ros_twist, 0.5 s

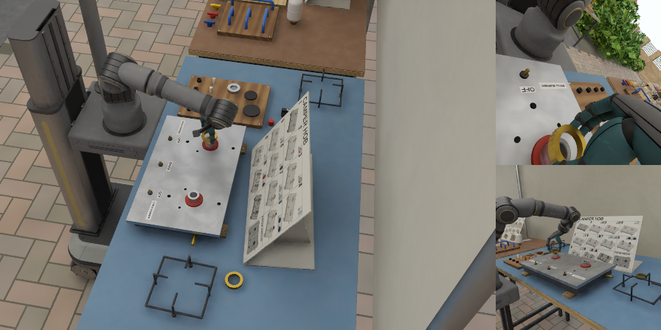R 388 -129 90, -1 3 -100, -49 87 3, 39, tips 13 11 105, 20 63 106, 6 63 105. Base. Camera 657 -1205 1229, -9 65 -76, 99 17 3

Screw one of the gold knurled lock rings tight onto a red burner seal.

twist: {linear: {x: 0.002, y: 0.000, z: -0.005}, angular: {x: 0.00, y: 0.00, z: 0.00}}
gripper: {position: 0.024}
thumb: {thumb_x: 0.000, thumb_y: 0.000, thumb_z: 0.000}
index: {index_x: 0.000, index_y: 0.000, index_z: 0.000}
middle: {middle_x: 0.000, middle_y: 0.000, middle_z: 0.000}
cmd_vel: {linear: {x: 0.000, y: 0.000}, angular: {z: 0.000}}
